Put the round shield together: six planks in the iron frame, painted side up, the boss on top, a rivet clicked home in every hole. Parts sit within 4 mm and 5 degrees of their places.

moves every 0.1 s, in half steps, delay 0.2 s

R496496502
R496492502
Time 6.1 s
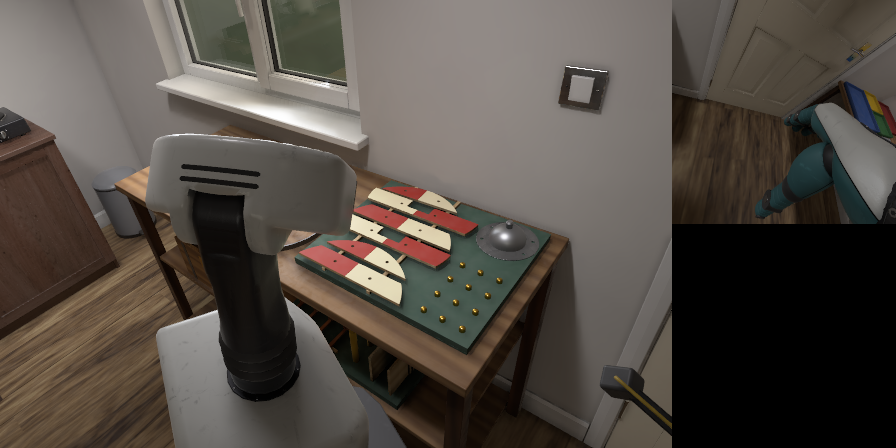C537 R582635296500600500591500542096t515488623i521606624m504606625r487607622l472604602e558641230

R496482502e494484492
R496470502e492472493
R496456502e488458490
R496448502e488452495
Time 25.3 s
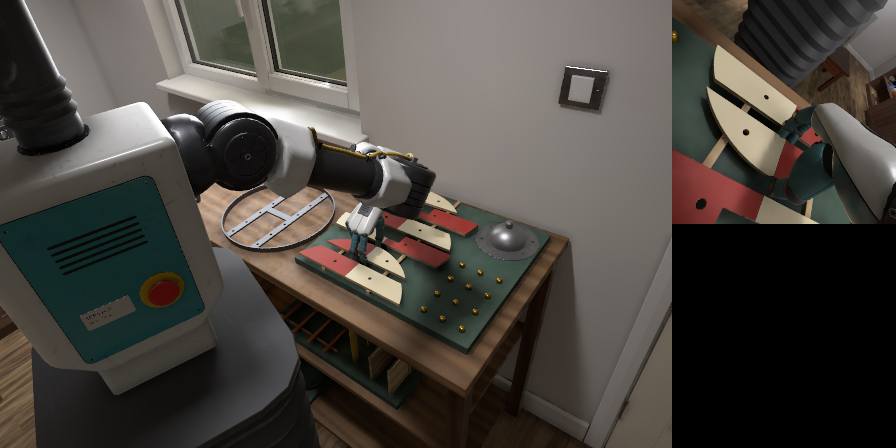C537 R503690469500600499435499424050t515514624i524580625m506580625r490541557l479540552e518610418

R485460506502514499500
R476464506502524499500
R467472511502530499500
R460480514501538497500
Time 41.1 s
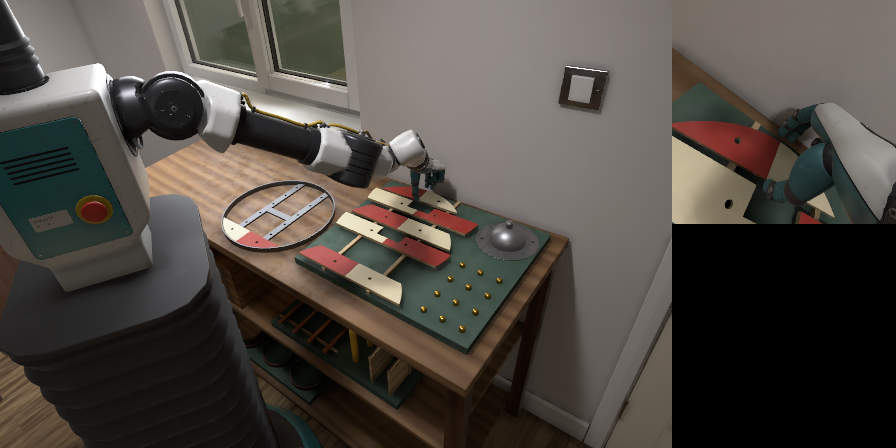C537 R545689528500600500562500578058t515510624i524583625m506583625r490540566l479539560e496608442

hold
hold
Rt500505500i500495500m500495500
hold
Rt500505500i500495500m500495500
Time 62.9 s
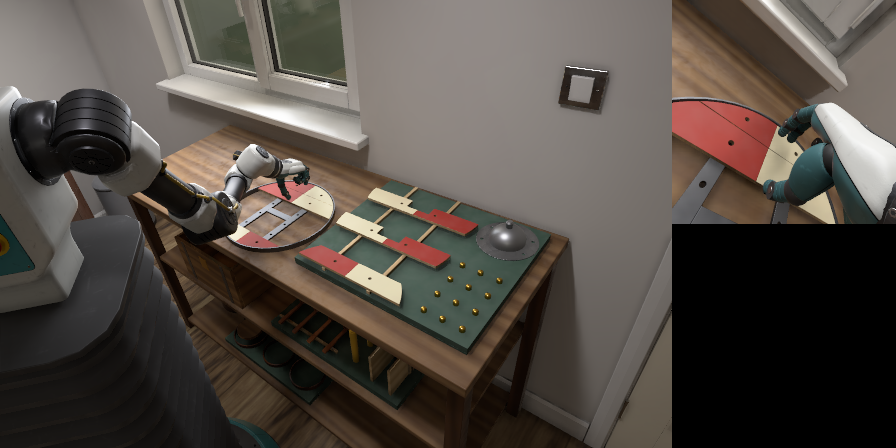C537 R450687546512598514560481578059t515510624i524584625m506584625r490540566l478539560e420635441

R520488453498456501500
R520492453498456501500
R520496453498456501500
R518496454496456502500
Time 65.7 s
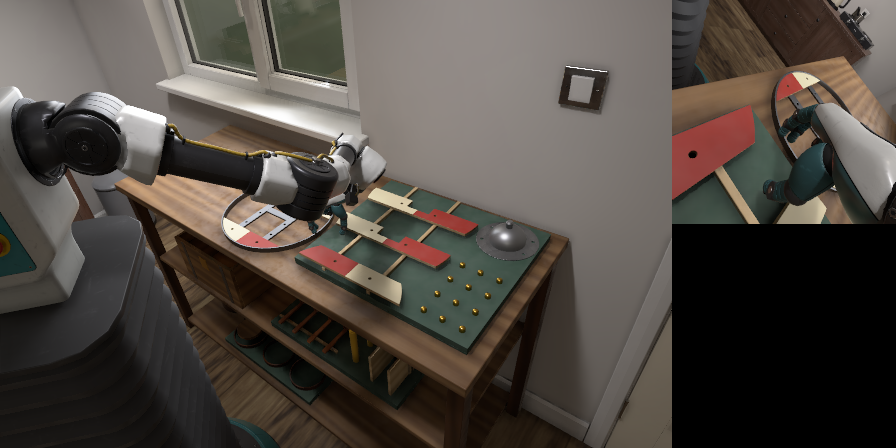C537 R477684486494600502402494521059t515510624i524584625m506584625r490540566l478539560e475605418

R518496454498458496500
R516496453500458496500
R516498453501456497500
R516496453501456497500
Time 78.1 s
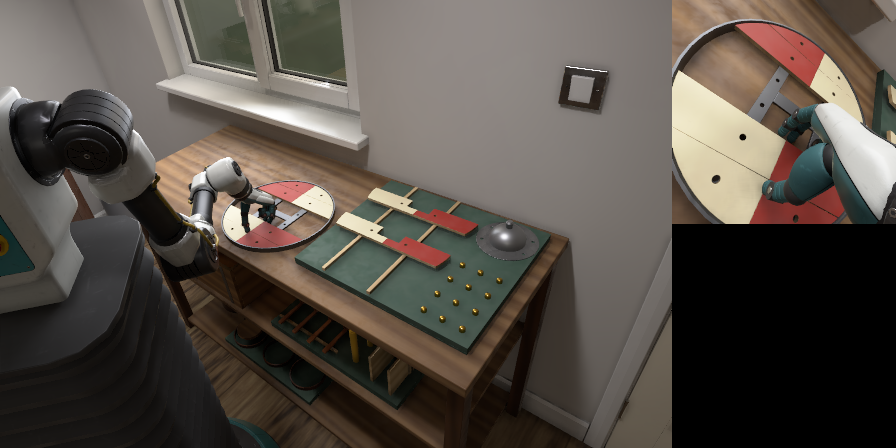C537 R423696517487598487564518575060t515509625i524584625m506584626r490541563l479539558e411643424

R497484499t500511500i500488500m500488500
R497462499
R497440499t500511500i499488500m500487500
R496432497t500499500i499499500m500499499
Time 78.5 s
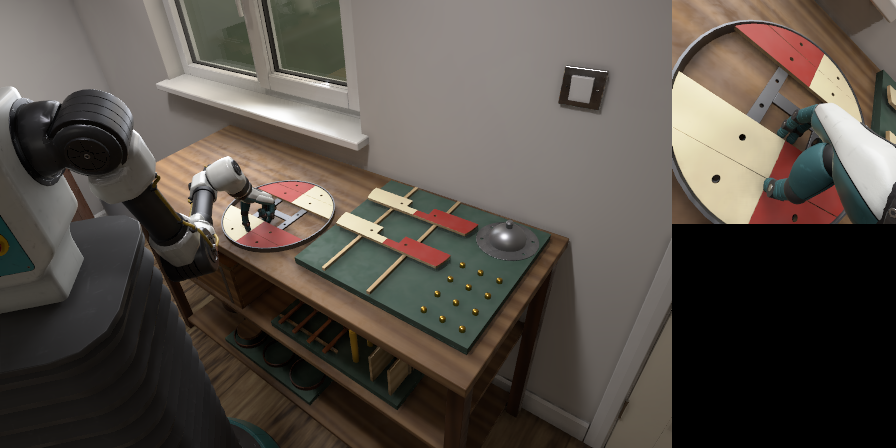C537 R423695517487598487564518575048t515515625i524578626m506578626r490540566l479539560e411643424

R496436497t500502499i499499499m500499498r500500499l500500499
R499450498t501508499i500495499m500495499r500500497l500500498
R499472498t501510498i500493499m500493499l501500497
R499488498t500503500i500496500m500496500r500500501l501500501
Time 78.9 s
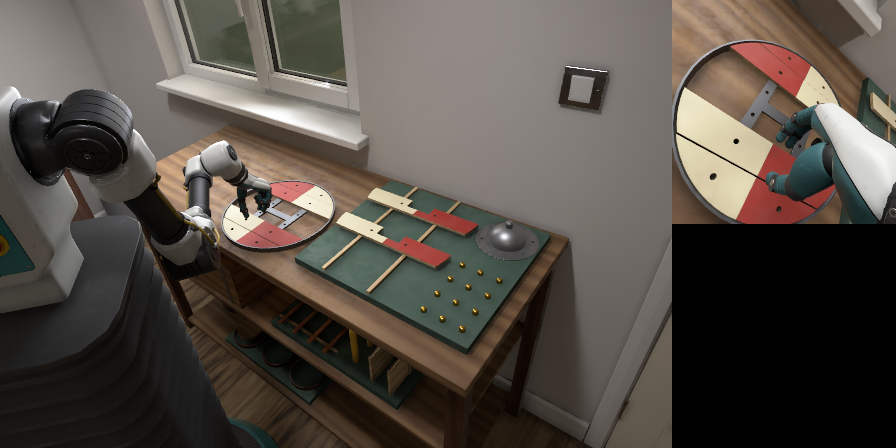C537 R422683517487598488564518575038t515521624i523573625m506573625r490540565l478539559e411643424

Rt500503500
Rt499498501m500501501l500500502
Rt500503500i500498500m500498500
Rt500498500i500500501m500500501
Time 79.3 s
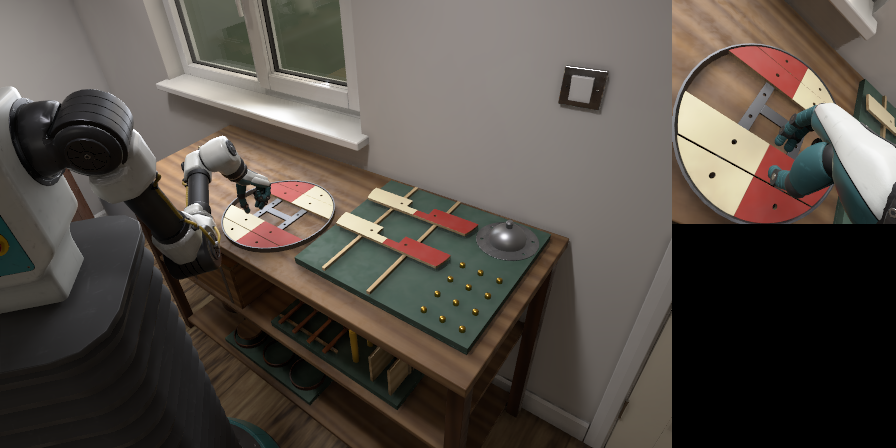C537 R423681517487598487564518575025t516528624i523568625m506568625r490540565l479539559e412643425

Rt500498500i500501500 B498496502
Rm500501500 B496489507
B493481512
B491473516
B489467519
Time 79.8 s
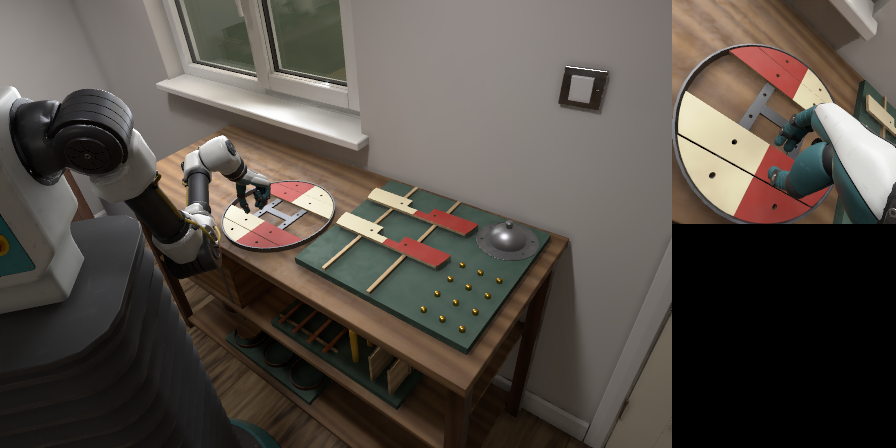C537 R423681517488598487563518575027t515526624i523568625m506568625r490540566l479539560e414643425

B487462522
B486459524
B486459524
B486459524
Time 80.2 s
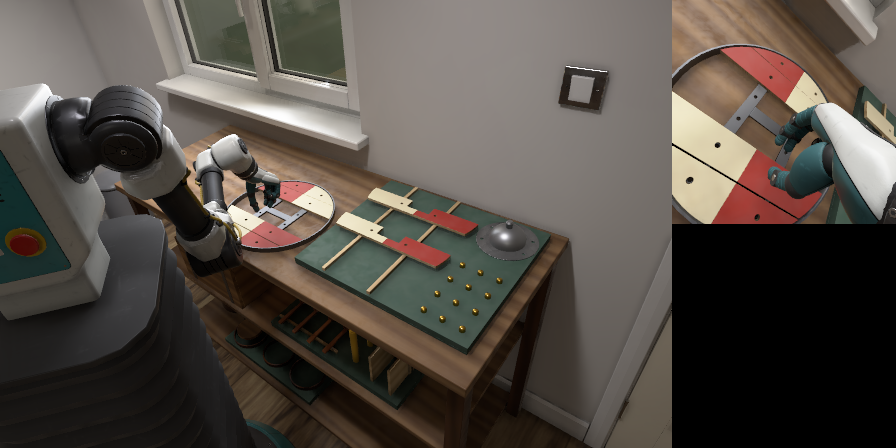C537 R430681518488598486559518579028t515526624i523568625m506568625r490540566l479539560e426643426

B486461523
B488465521
B490470518
B492477513
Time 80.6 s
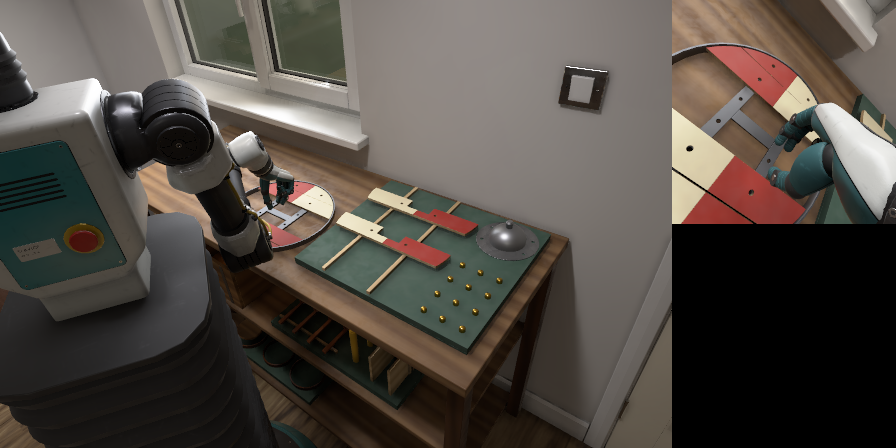C537 R439681520489598486554518583028t515526624i523568625m506568625r490540566l479539560e441643427

B494484509
hold
hold
hold
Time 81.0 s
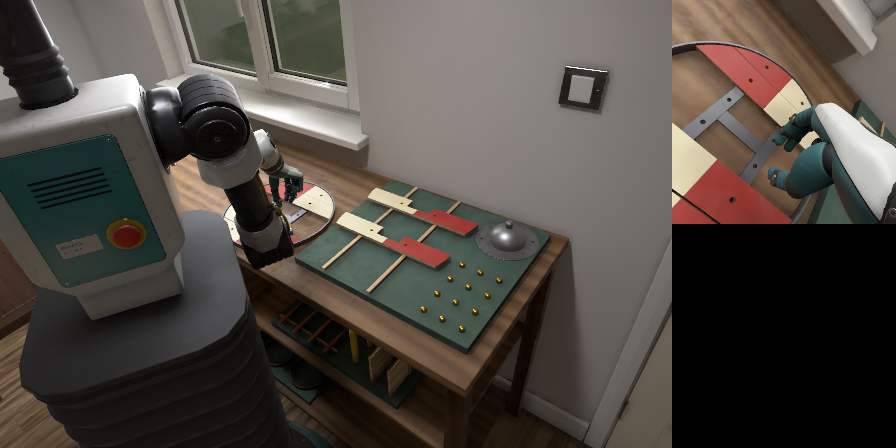C537 R445681521489598485550518585028t515526624i523568625m506568625r490540566l479539560e449643429

hold
hold
hold
hold
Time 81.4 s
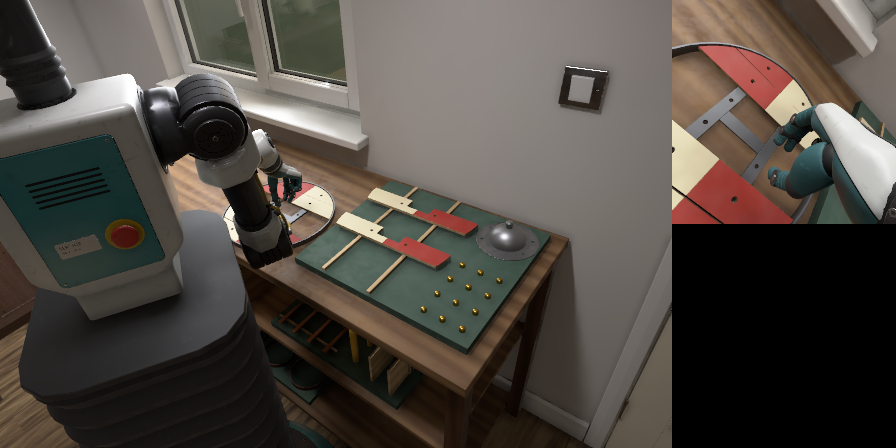C537 R444681521490598485550518585028t515526624i523568625m506568625r490540566l479539560e450643429

hold
hold
R501496497500494500500
R506496494502486499500
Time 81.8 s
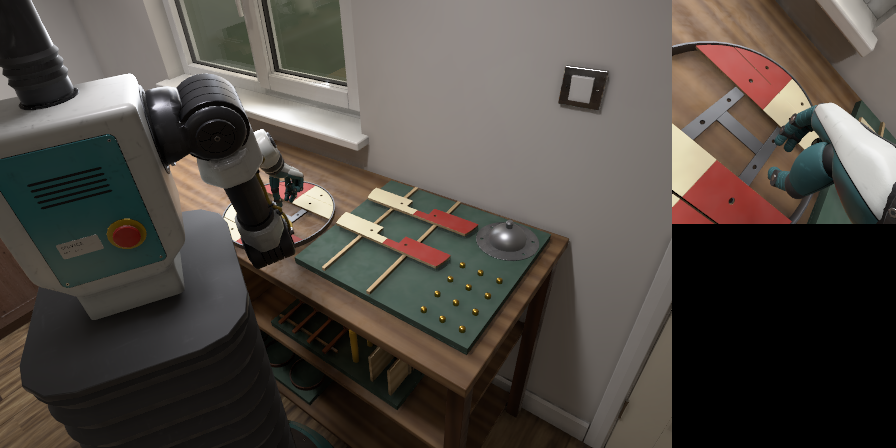C537 R445681522490598485550518585028t515526624i523568625m506568625r490540566l479539560e450643429

R515496490502476499500
R518498486502470499500
R521498484502464499500
R523498483502460499500
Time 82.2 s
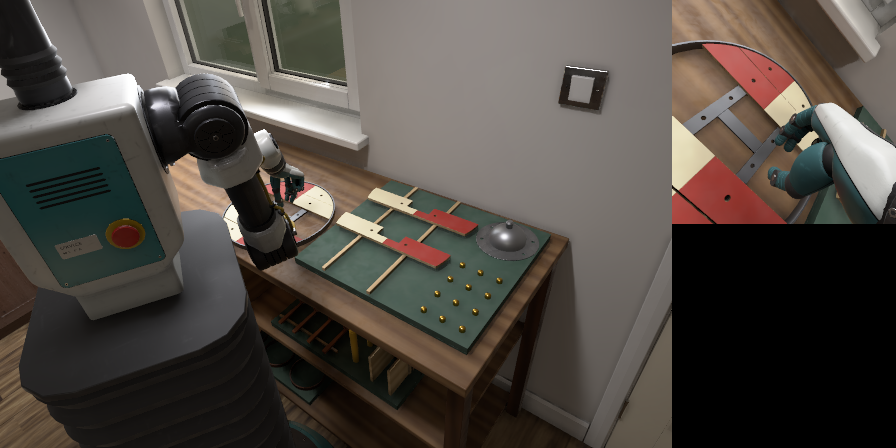C537 R446681521491598485543517589028t515526624i523568625m506568625r490540566l479539560e453643428

R525496482502456499500
R525496482502456499500
R525496482503456501500
R524498481503456501500
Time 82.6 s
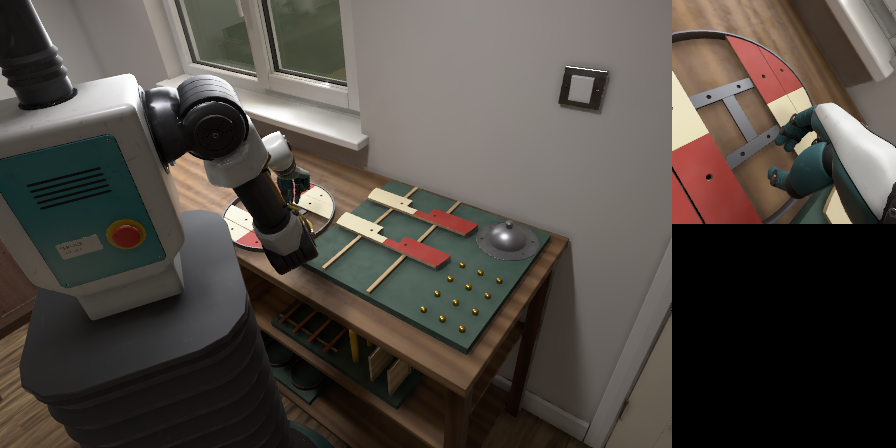C537 R451681518496599484519516597028t515526624i523568625m506568625r490540566l479539560e463643424

R524496481503456501500
R524496481502458499500
R526496481500458500500
R526498481501458502500
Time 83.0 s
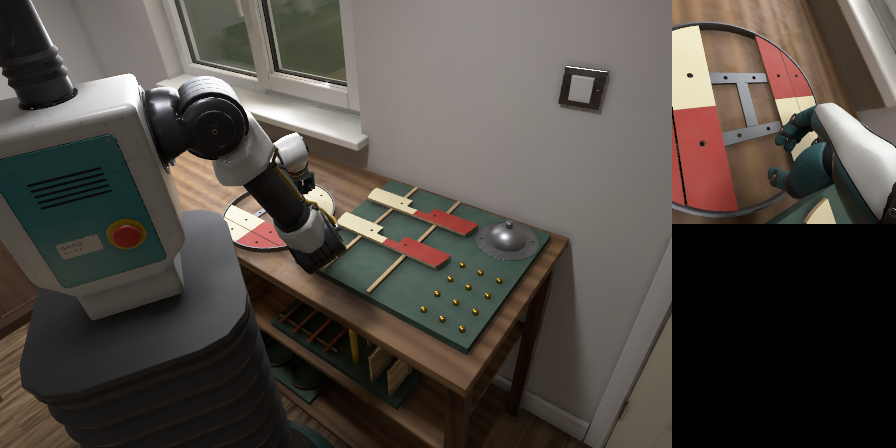C537 R456681514501599485490515598028t515526624i523568625m506568625r490540566l479539560e477639420

R528498480503456501500
R528498480503456501500
R526496481503458501500
R526496481501458502500
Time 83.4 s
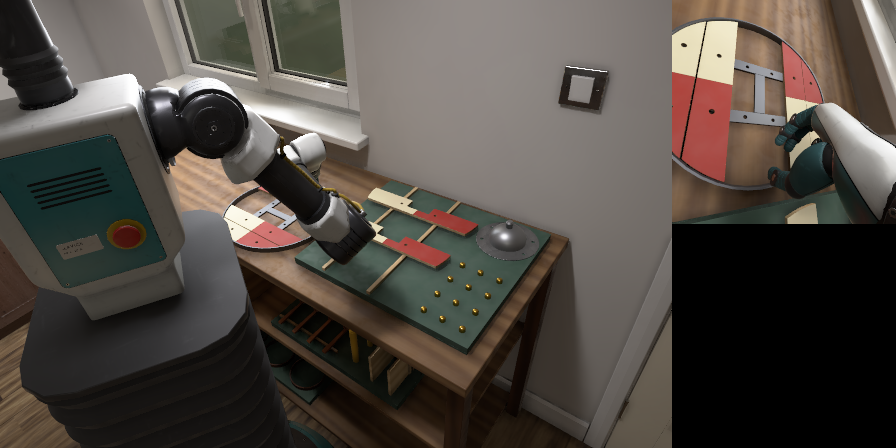C537 R461681511504599487466514593028t515526624i523568625m506568625r490540566l479539560e492632419

R528498480501458502500
R530498480501456502500
R530498480501456502500
R530496480501458502500
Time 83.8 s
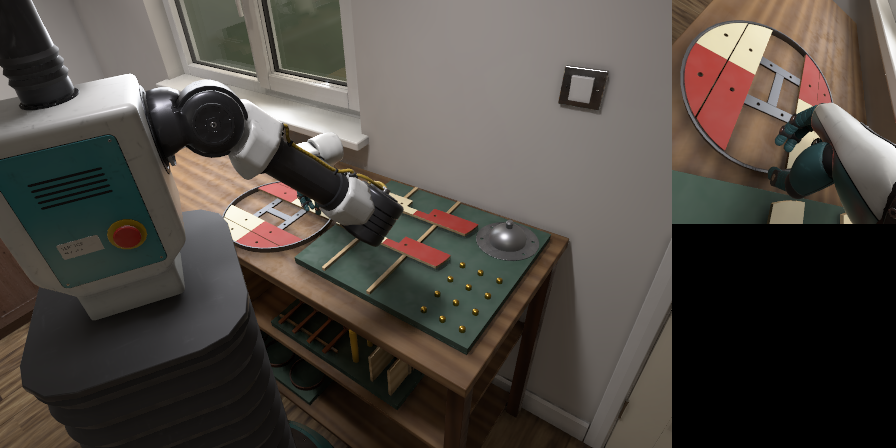C537 R467681508507599490438512577028t515526624i523568625m506568625r490540566l479539560e504622419

R530496480501458502500
R532496479502458504500
R532498479502456504500
R532498479501456502500
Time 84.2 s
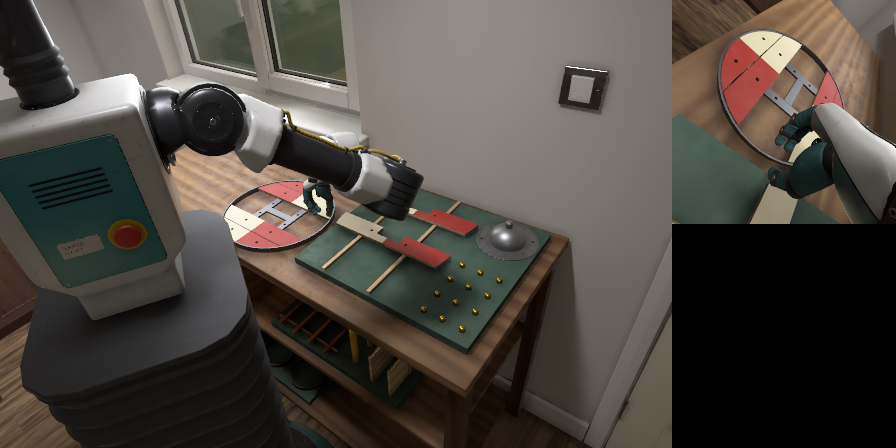C537 R473681504509599494418511556028t515526624i523568625m506568625r490540566l479539560e513611421

R532498479499456503500
R533496478499458503500
R535496477499458503500
R534496475501456502500
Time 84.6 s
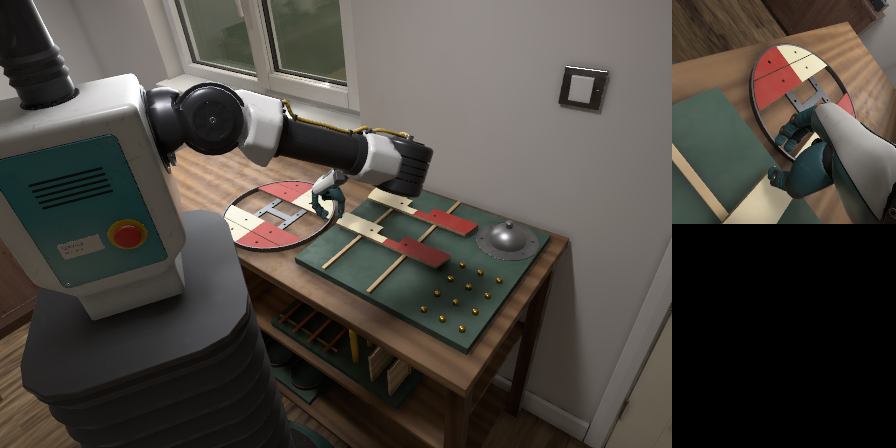C537 R480681500508600497405509530028t515526624i523568625m506568625r490540566l479539560e518603424

R534496475501456502500
R537496476499456503500
R539498475499456503500
R539498475499456503500
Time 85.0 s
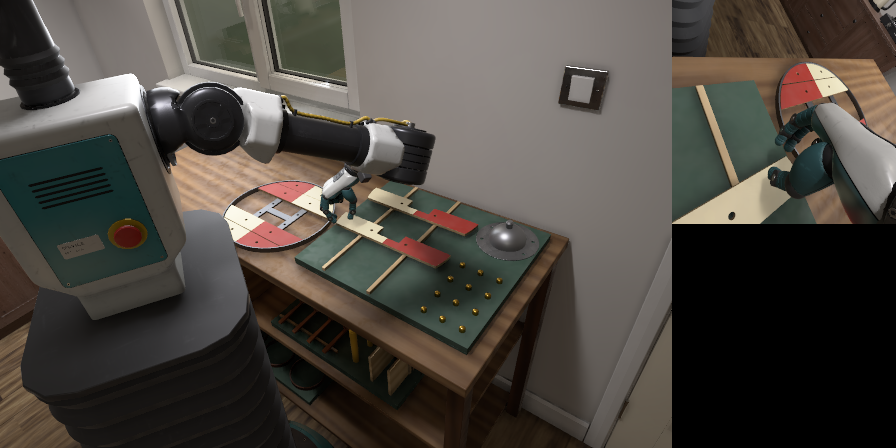C537 R487681495507600500400507502028t515526624i523568625m506568625r490540566l479539560e519598427

R540498472499456503500
R540496474499458503500
R540496474499458503500
R542496473498458501500
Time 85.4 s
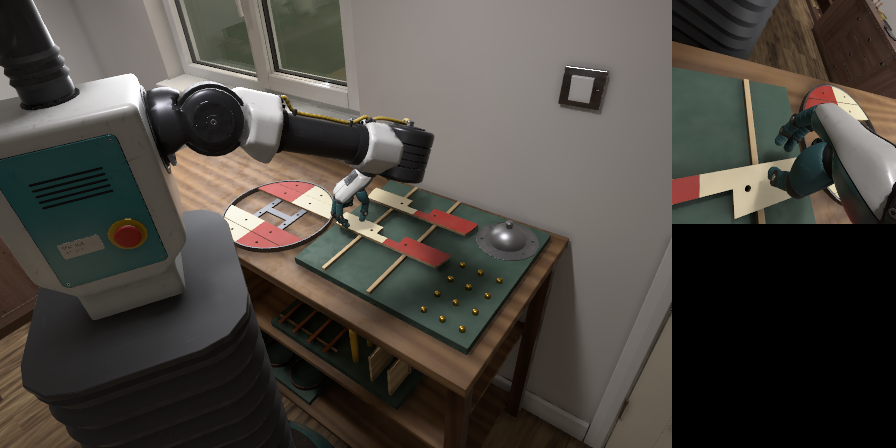C537 R495681491505600502404505473028t515526624i523568625m506568625r490540566l479539560e519599428

R543500470496456502500
R543502470496456502500
R541506471496460502500
R540506474498464501500
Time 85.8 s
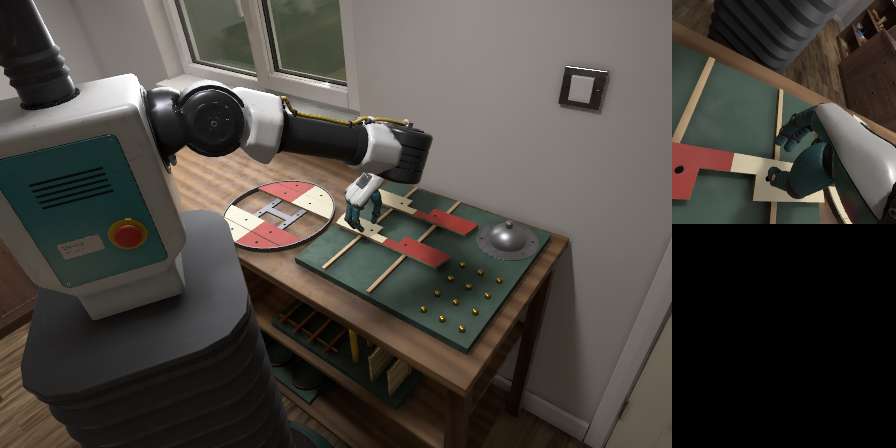C537 R503681486502600502415503447028t515526624i523568625m506568625r490540566l479539560e518600429

R532510479498472501500
R523510483498480501500
R510506490499490498500
R503500496499496498500
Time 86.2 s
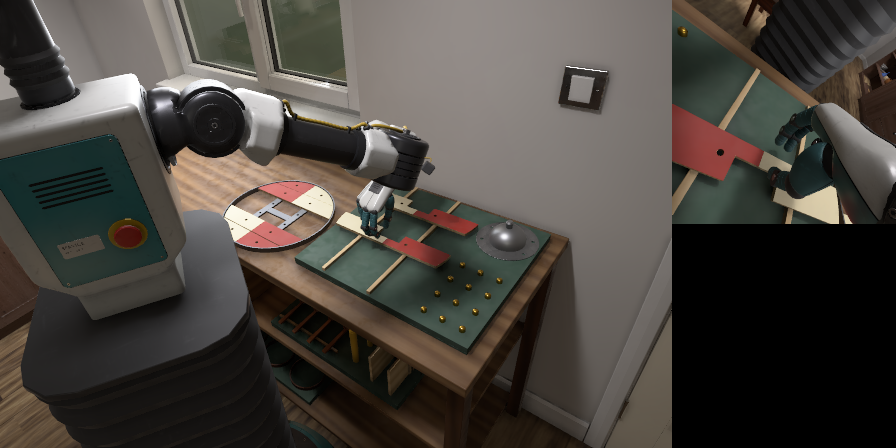C537 R510683481500600501429501429028t515526624i523568625m506568625r490540566l479539560e516603429

hold
hold
hold
R500506500
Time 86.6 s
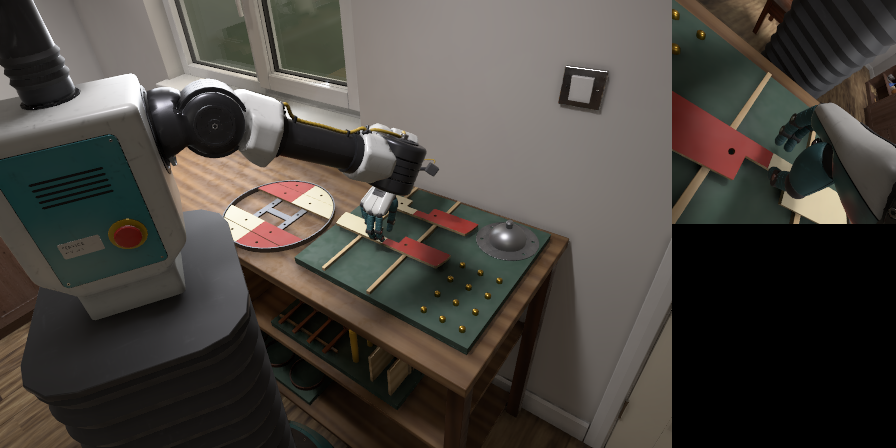C537 R513684480500600500434500425028t515526624i523568625m506568625r490540566l479539560e515605429

R500516500
R500524500
R497522499
R497518499
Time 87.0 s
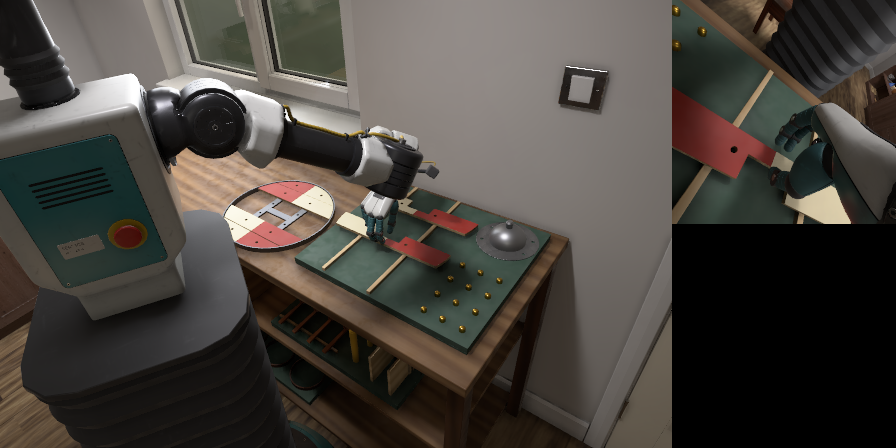C537 R513687480500600500434500425028t515526624i523568625m506568625r490540566l479539560e514607430

R497512499
R497506499
hold
hold
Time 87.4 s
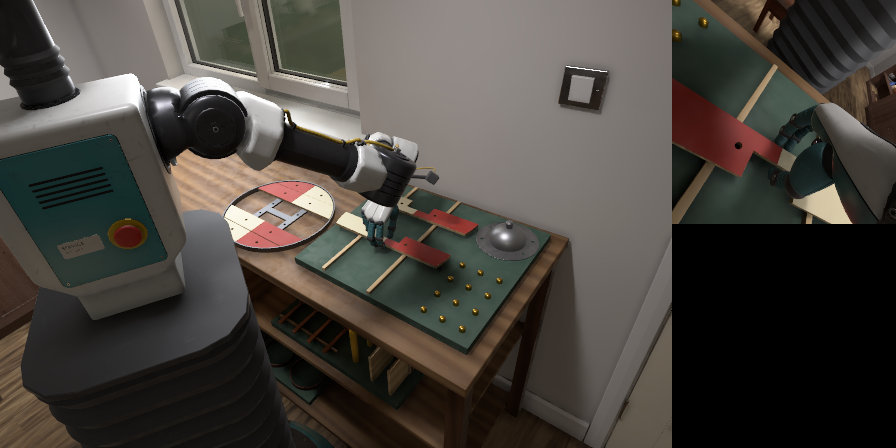C537 R513691480500600500434500425028t515526624i523568625m506568625r490540566l479539560e510611430

Rt500504500i500496500m500495500
hold
Rt500504500i500496500m500495500
R499496498t500499500i500496500m500501500
Ri500501500m500499500
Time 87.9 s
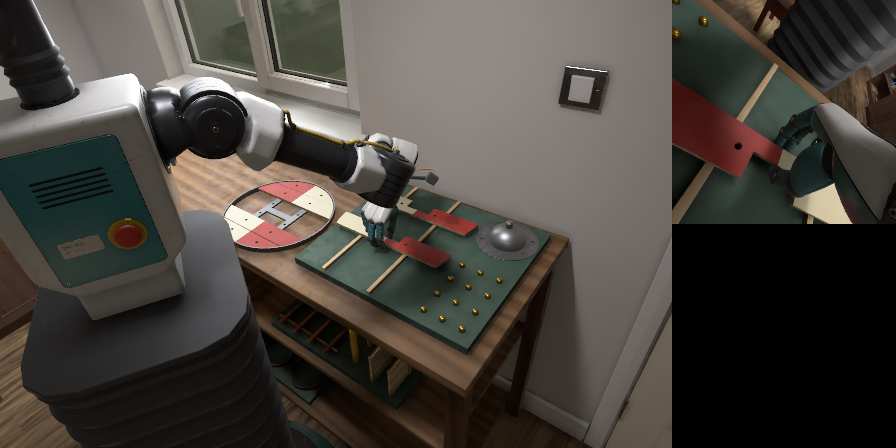C537 R513691480500600500434500425022t515528624i523565625m506565625r490540566l479539560e510611431

Rt500507498i500498499m500496498l500500499
Rt501514497i499495499m500493498r500500497l500500497
Rt501517495i499492498m500492497
Rm499492497r500500497l501501497
Rt501516496m499491497r500500497l501501498
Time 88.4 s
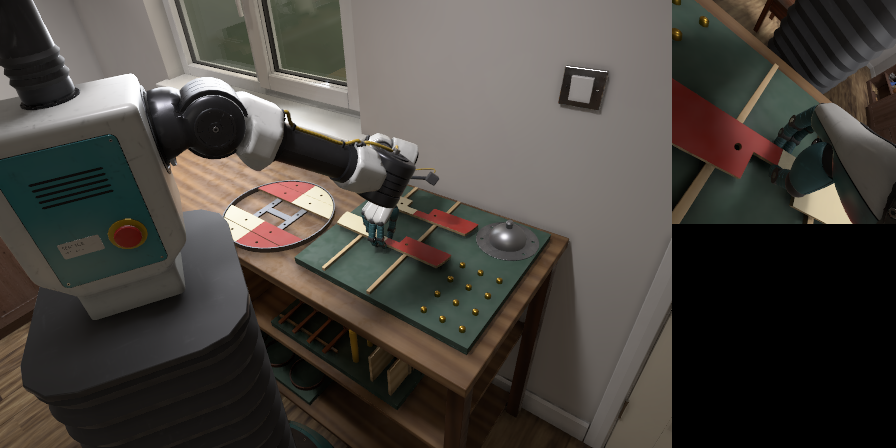C537 R513691480500600500434500425020t515529624i524564625m506564625r490540565l479539558e510611431

R497492499i499492498l501501498
R497486499r500500497l500500498
R497476499
R497470499t501516495r500501497l500500498
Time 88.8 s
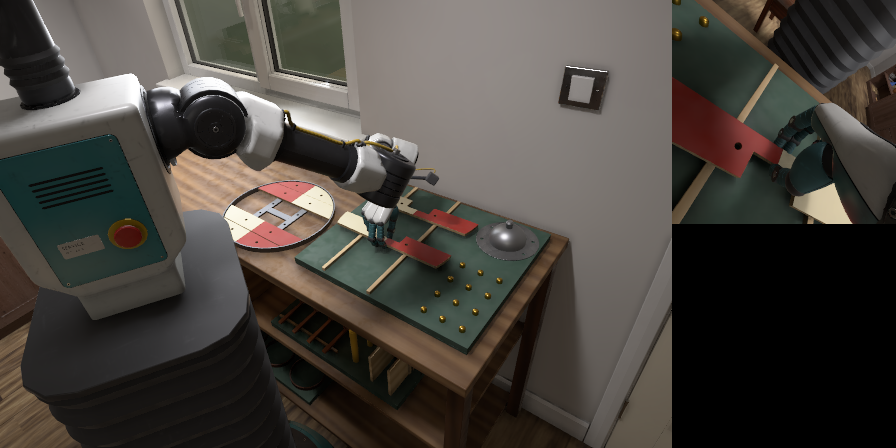C537 R513691480500600500434500425019t515529624i523563625m506563625r490540561l479540555e510611430

R496468500500504500500
R491470505500510500500
R485476510498518501500r499501499l500501498
R478482518499526503500
